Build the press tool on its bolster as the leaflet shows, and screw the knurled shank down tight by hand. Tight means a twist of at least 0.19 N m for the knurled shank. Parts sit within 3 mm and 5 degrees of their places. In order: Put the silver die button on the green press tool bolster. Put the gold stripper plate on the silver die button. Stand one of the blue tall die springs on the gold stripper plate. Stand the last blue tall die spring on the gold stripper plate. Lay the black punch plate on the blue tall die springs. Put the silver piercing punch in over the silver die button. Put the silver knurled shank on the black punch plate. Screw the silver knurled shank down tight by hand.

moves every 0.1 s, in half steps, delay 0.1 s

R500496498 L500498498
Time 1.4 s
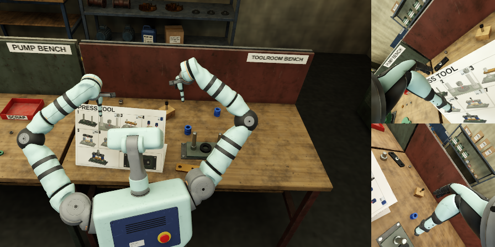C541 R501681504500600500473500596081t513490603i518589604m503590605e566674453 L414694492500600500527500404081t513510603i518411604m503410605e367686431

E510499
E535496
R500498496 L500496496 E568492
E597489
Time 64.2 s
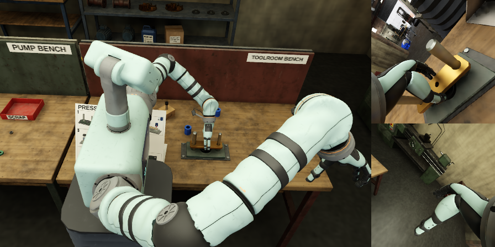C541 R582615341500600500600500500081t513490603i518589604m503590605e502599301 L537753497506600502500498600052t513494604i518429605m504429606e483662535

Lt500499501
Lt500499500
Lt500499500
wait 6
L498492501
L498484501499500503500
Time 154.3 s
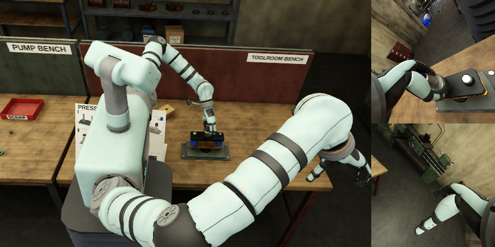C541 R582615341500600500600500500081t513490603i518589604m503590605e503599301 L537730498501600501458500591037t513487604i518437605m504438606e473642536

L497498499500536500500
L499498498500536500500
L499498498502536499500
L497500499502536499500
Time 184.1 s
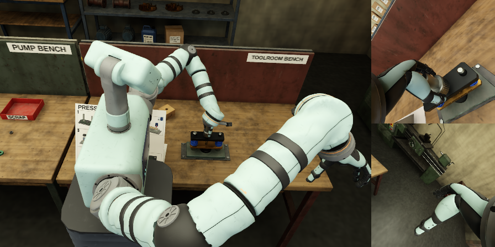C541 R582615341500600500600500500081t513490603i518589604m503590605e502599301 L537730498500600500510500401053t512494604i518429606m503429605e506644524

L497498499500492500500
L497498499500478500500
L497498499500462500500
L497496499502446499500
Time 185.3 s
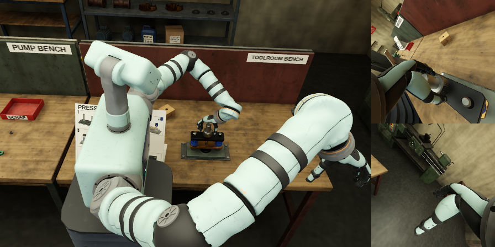C541 R582615341500600500600500500081t513490603i518589604m503590605e502599301 L536730498500600500592500461055t512494604i518427606m503427605e507652524

L497498499499434498500
L497498499499434498500
L499496498500434500500
L499496498500436500500
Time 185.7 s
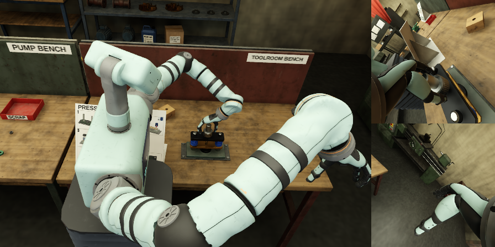C541 R582615341500600500600500500081t513490603i518589604m503590605e502599301 L536730498500600500599500512055t512494604i518427606m503427605e502655527

L497498499499434498500
L497498499499434498500
L498496496500434500500
L498496496500434500500
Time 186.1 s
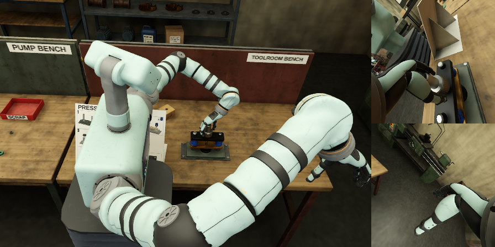C541 R582615341500600500600500500081t513490603i518589604m503590605e502599301 L537730498500600500581500559055t512494604i518427606m503427605e495657531

L497498499499434498500
L497498499499434498500
L498496496499434498500
L498496496499434498500
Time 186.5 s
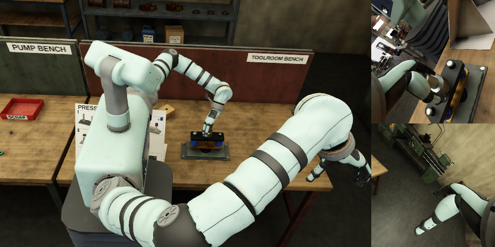C541 R582615341500600500600500500081t513490603i518589604m503590605e502599301 L537730498500600500541500591055t512494604i518427606m503427605e486655534

L498496496499434498500
L499498498499434498500
L499498498499434498500
L496498497501434497500
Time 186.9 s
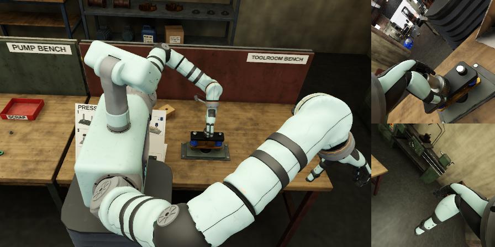C541 R582615341500600500600500500081t513490603i518589604m503590605e502599301 L537730498500600500490500599055t512494604i518427606m503427605e477649536

L496498497502442499500
L497496499500456500500
L499496498499472498500
hold
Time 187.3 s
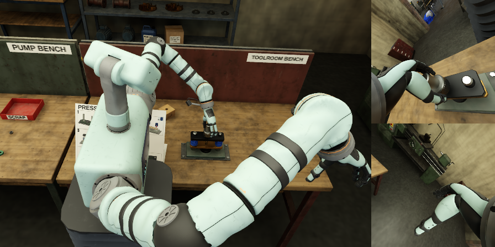C541 R582615341500600500600500500081t513490603i518589604m503590605e503599301 L537730498500600500449499586055t512494604i518427606m503427605e472642536

hold
hold
Lt501494500i500504500m501505500
hold
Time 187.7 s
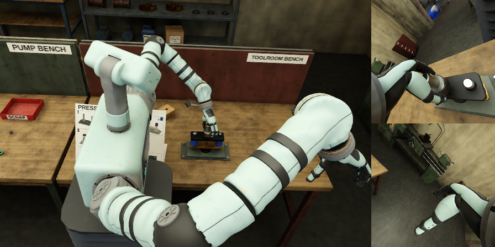C541 R582615341500600500600500500081t513490603i518589604m503590605e503599301 L537730498500600500444500583054t512494604i518427606m503427605e472642536

Lt500494500i500504500m500505500
Lt500499500i500504500m500505500
Lt500501500i500504500m500505500
Li500505500m500505500
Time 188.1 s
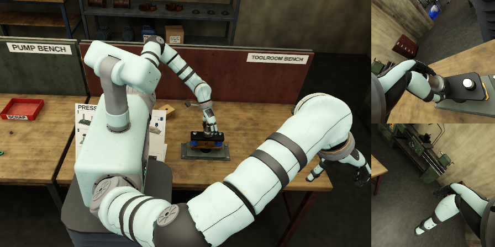C541 R582615341500600500600500500081t513490603i518589604m503590605e503599301 L537730498500600500444500583044t513490605i518433606m503434605e472642536

Li500505500m500505500
Li500506500m500505500
Lt500499500i500501500m500501500
Lt500494500i500504499m500501499
Lt501488499i500507498m500502499
Lt501485498i500509498m500504499
Lm500505499
Lt501488499
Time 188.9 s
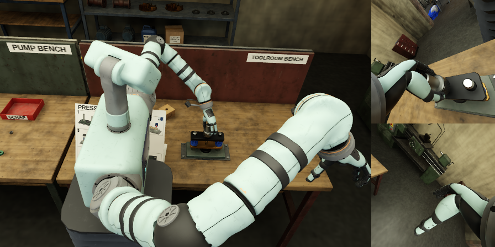C541 R582615341500600500600500500081t513490603i518589604m503590605e502599301 L537730498500600500445500583038t513489604i518438605m503438605e472642536

L497496499500504500500t501491499i499508499
L497496499500512500500
L497498499500520500500
L496498497500530500500t500490499
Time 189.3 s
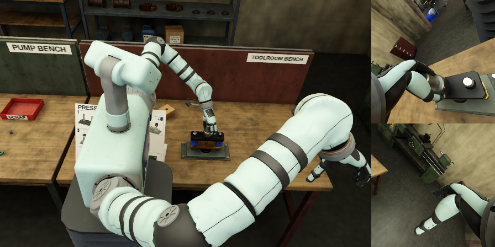C541 R582615341500600500600500500081t513490603i518589604m503590605e502599301 L537730498500600500450500587038t513489604i517437605m503439605e472642536

L496498497500536500500
L496498500500536500500
L496496500502536499500
L497496499502536499500t499489499i500509498
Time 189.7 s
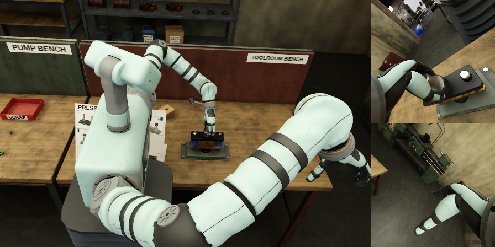C541 R582615341500600500600500500081t513490603i518589604m503590605e502599301 L537730497500600500475500597038t513489604i517437606m503439605e474646536

L498496501500536500500t500487499i500510498
L496496502500536500500t499486498m501505499
L496496500500538500500i500511498
L497496499501538502500m501506498
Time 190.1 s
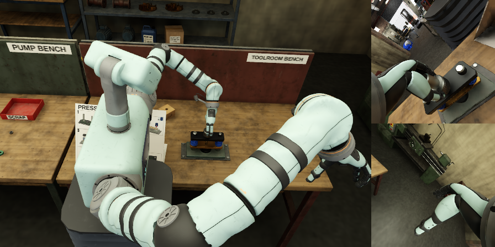C541 R582615341500600500600500500081t513490603i518589604m503590605e502599301 L537730497501600500503500600038t512488605i518437606m503438606e478650536

L498496501503536501500t501487498
L498496501502536499500
L497496499500536500500
L497498499500536500500
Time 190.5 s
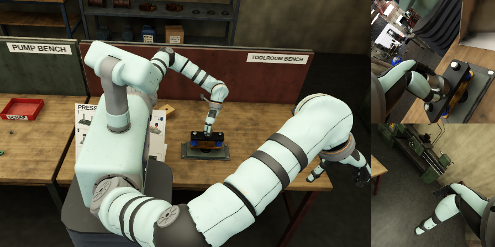C541 R582615341500600500600500500081t513490603i518589604m503590605e502599301 L537730497500600500531500595038t512488604i518437606m504438605e483654535

L498498501500538500500
L498496501502538499500
L498496501502536499500
L497496499500536500500
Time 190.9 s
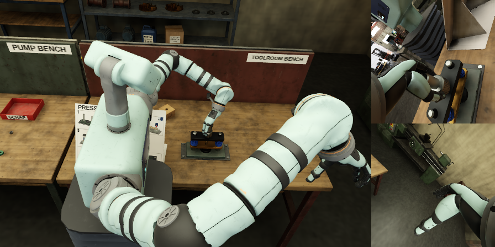C541 R582615341500600500600500500081t513490603i518589604m503590605e502599301 L537730497500600500557500582038t512488604i518437606m504438605e488657533

L498496501500536500500
L498496501502536499500
L498496501502532499500
L498496501501524502500
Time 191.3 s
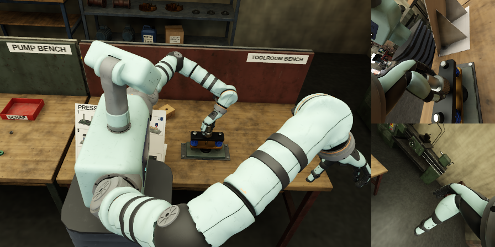C541 R582615341500600500600500500081t513490603i518589604m503590605e502599301 L536730498500600500577500564038t512488604i518437606m504438605e493658532

L500496500500516500500
hold
hold
L498496501502508499500
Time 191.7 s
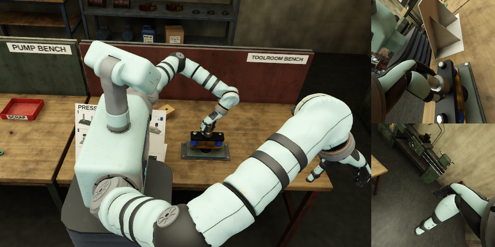C541 R582615341500600500600500500081t513490603i518589604m503590605e502599301 L536730498500600500583500556038t512488604i518437606m504438605e495658531

L498496501502516499500
L500496500500524500500
L500496500500532500500
L500496500502534499500
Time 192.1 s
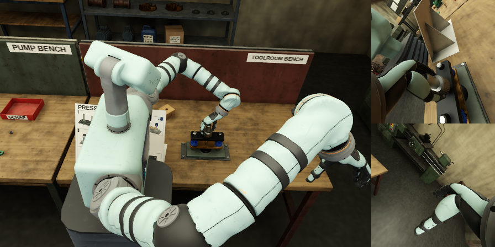C541 R582615341500600500600500500081t513490603i518589604m503590605e502599301 L536730498500600500590500543038t512488604i518437606m504438605e497658530

L498496501502534499500
L498496501500536500500
L500496500500536500500t502487498
L500496500500536500500
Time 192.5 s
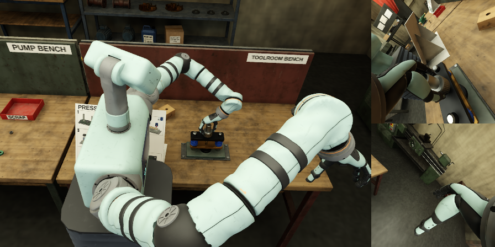C541 R582615341500600500600500500081t513490603i518589604m503590605e502599301 L536730498500600500599500517038t512488604i518437606m504438605e501657528

L500496500502536499500
L500496500501536497500
L500496500500536500500
L500498500500534500500
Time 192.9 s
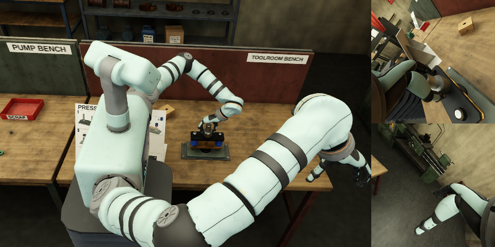C541 R581615341500600500600500500081t513490603i518589604m503590605e502599301 L536730498500600500599500489038t513488604i518437606m504438605e504655526

L500498500499534498500
L500496500500536500500
L500496500500536500500
L500496500499536498500
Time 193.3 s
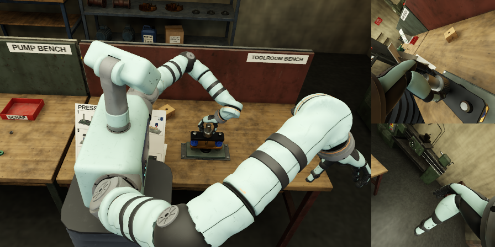C541 R581615341500600500600500500081t513490603i518589604m503590605e502599301 L536730498499600500593501463038t513488604i518437606m504438605e506653525

L502496499501536497500
L502496499502536499500
L502496499500536500500
L502496499500536500500
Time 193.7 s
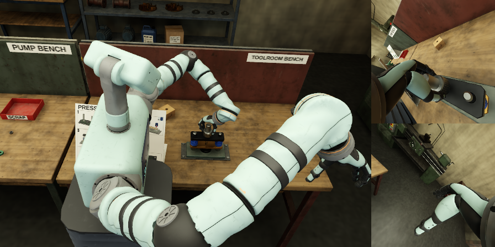C541 R581615341500600500600500500081t513490603i518589604m503590605e502599301 L536730498500600501579501439038t513488604i518437606m504438605e508651524

L502496499499536498500
L502496499499536498500
L500496500500534500500
L501496497500534500500
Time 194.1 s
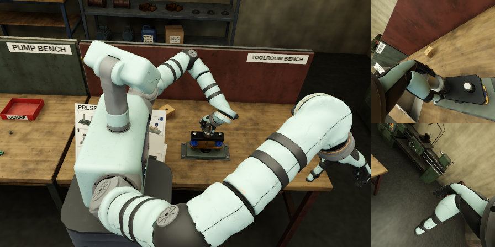C541 R581615341500600500600500500081t513490603i518589604m503590605e503599301 L536730498500600501560501420038t512488604i518437606m504438605e508649524

L501496497499536498500
L502496499499536498500
L501496497500536500500
L501496497500536500500
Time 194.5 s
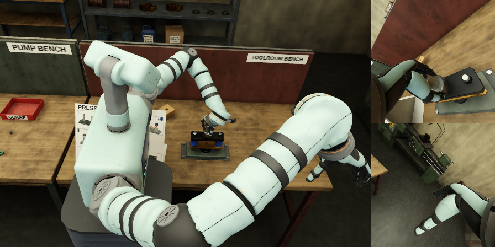C541 R581615341500600500600500500081t513490603i518589604m503590605e503599301 L537730499500600501536501407038t512488604i518438606m504438605e508647524

L501496497499534498500
L501496497499528498500
L501496497499520498500
L501496497500512500500
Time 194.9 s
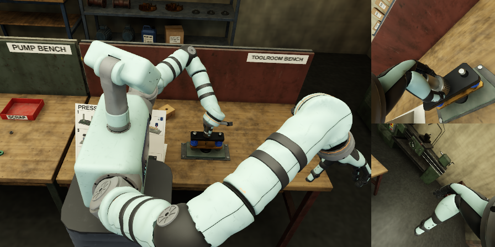C541 R582615341500600500600500500081t513490603i518589604m503590605e503599301 L537730499500600501513501401038t512488604i518438606m504438605e507645524

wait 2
Lt502490499i499508498m500504499
Lt501496500i500503500m500502500
Lt500501500i500499500m500499500
Lt500501500i500499500m500499500
Lt500502500i500498500m500498500
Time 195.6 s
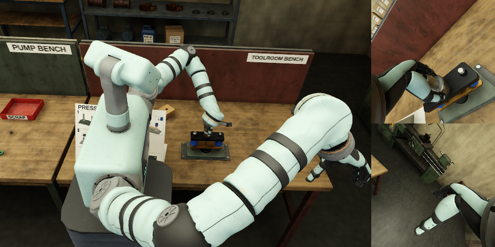C541 R582615341500600500600500500081t513490603i518589604m503590605e503599301 L537730499500600501510501401041t512490604i518436606m503437606e506645524

Lt500502500i500498500m500498500
Lt500505500i500493500m500493500
Lt501505500i500492499m500490499
Lt501502500m500493499
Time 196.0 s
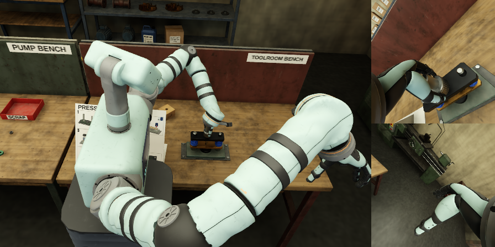C541 R582615341500600500600500500081t513490603i518589604m503590605e502599301 L537730498500600501510501401049t512493604i518431606m503432606e506645524

Li500497500m500497500
L497496499500498500500
L497496499499486498500
L497498499499470498500
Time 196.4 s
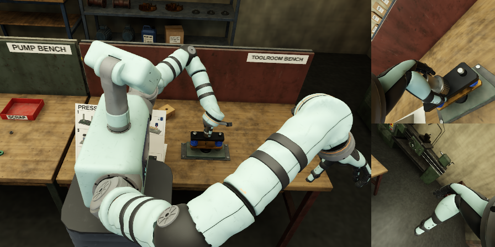C541 R582615341500600500600500500081t513490603i518589604m503590605e502599301 L537730498500600501512501401055t513494604i518427605m503427605e506645524

L497498499500452500500
L499498498500440500500
L499498498500434500500
L497496499500434500500
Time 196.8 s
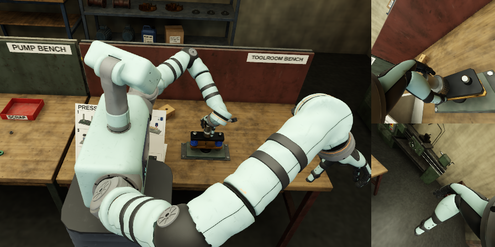C541 R582615341500600500600500500081t513490603i518589604m503590605e502599301 L537730498500600500549500413055t513494604i518427606m503427605e508647524

L497496499500434500500
L497496499500434500500
L497498499500434500500
L497498499500434500500
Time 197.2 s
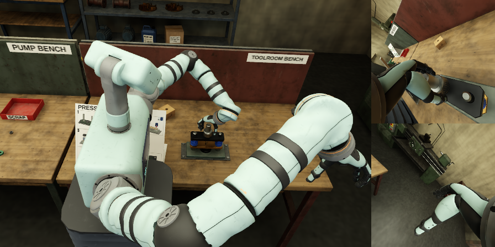C541 R582615341500600500600500500081t513490603i518589604m503590605e502599301 L537730498500600501586501449055t513494604i518427606m503427605e508651524

L497496499499434498500
L496496497499434498500
L496498497500434500500
L497498499500434500500
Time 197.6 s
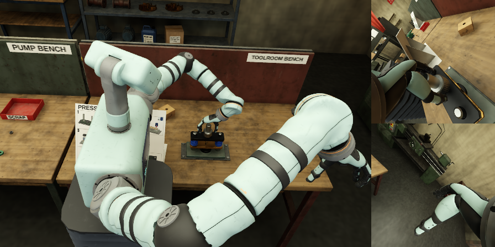C541 R582615341500600500600500500081t513490603i518589604m503590605e502599301 L537730498500600500600500499055t513494604i518427606m503427605e504655526

L497498499499434498500
L498498496499434498500
L498498496500436500500
L497496499500434500500
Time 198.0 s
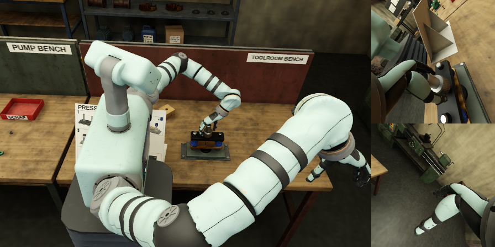C541 R582615341500600500600500500081t513490603i518589604m503590605e502599301 L537730497500600501587500548055t513494604i518427606m503427605e498657530

L497496499499434498500
L499498498499434498500
L499498498499434498500
L497496499499434498500
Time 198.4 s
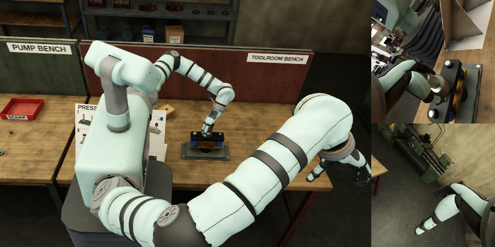C541 R582615341500600500600500500081t513490603i518589604m503590605e502599301 L537730498500600501552500585055t513494604i518427606m503427605e489657533

L497496499499434498500
L496498497499434498500
L496498497499434498500
L499496498499434498500
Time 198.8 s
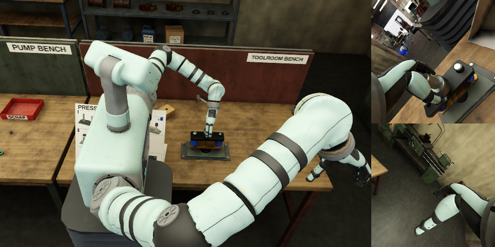C541 R582615341500600500600500500081t513490603i518589604m503590605e502599301 L537730498500600500503500600055t513494604i518427606m503427605e480653536

L499496498499434498500
L496496497500436500500
L496498497500448500500
L498498496499464498500
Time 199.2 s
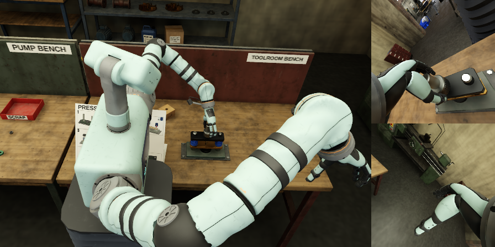C541 R582615341500600500600500500081t513490603i518589604m503590605e503599301 L537730498499600500455500589055t513494604i518427606m503427605e473645536

L499496498501482497500
hold
hold
Lt500496500i500502500m500503500
Lt500494500i500504500m500505500
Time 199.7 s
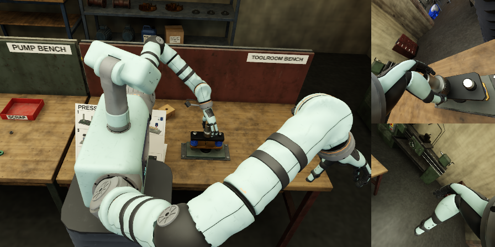C541 R582615341500600500600500500081t513490603i518589604m503590605e503599301 L537730498500600500444500583055t513494604i518427606m503427605e471642536

Lm500505500
Lt500495500i500504500m500505500
Lt500501500i500505500m500505500
Lt500501500i500505500m500505500
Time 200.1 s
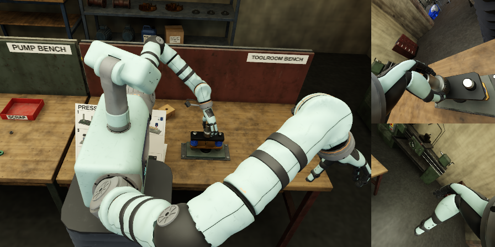C541 R582615341500600500600500500081t513490603i518589604m503590605e503599301 L537730498500600500444500583046t513490604i518431606m503432606e471642536

Li500505500m500506500
Li500506500m500505500
Li500503500m500501500
Lt500494500i500503499m500502499
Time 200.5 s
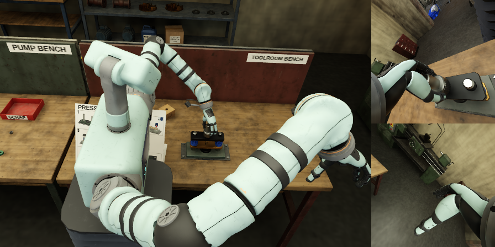C541 R582615341500600500600500500081t513490603i518589604m503590605e503599301 L537730497500600500444500583041t513491604i518437606m503438606e471642536

Lt500488499i500506499m500503499
hold
Li499507499m500505499
Lt501490499
hold
L497496499500508500500
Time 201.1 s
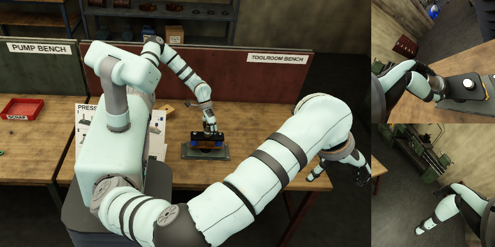C541 R582615341500600500600500500081t513490603i518589604m503590605e503599301 L537730498500600500444500583038t513489604i518437606m503438606e471642536

L497496499500516500500
L497496499500526500500
L497496499500534500500
L497496499500536500500
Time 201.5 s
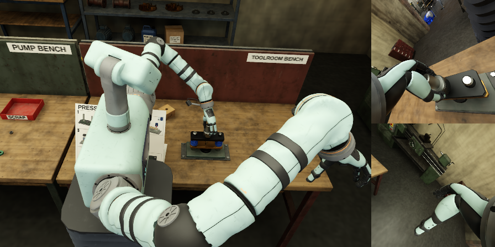C541 R582615341500600500600500500081t513490603i518589604m503590605e503599301 L537730498500600500455500589038t514489604i517437605m503439606e472644536

L497496499500536500500
L497496499500536500500t498490499m501504499
L497498499500538500500
L497498499503538501500
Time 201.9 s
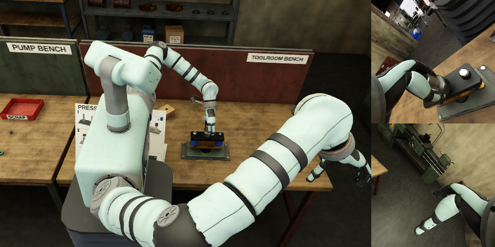C541 R582615341500600500600500500081t513490603i518589604m503590605e502599301 L537730498500600500481500598038t514489604i517437606m503439606e475649536

L498496501503536501500
L498496501500536500500
L497498499500536500500t499489498i500509498m500506498
L497498499500536500500t499488498i500510498
